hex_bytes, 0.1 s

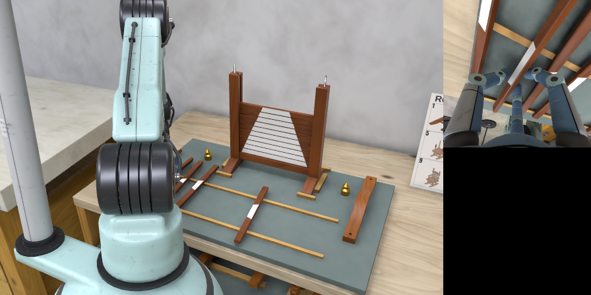R -201 747 1090, 0 100 0, 84 0 -54, 25, tips 0 -21 147, 18 10 147, -17 10 146. Base. Camera 787, -1 50 87, 100 3 0

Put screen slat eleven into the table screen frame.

8027FA7FE800800800D37800800800800800800800800800800800800
